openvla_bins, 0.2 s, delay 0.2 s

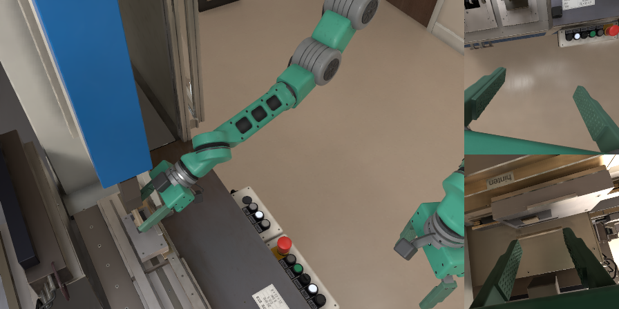R -223 147 1047, -73 67 14, 49 66 -56, 61. L 327 210 800, -8 66 74, -13 -75 65, 104. Base. Camera 1022, 0 -65 -76

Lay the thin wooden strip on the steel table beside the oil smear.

142 128 127 128 129 127 126 128 128 128 128 128 128 255 128 128 128
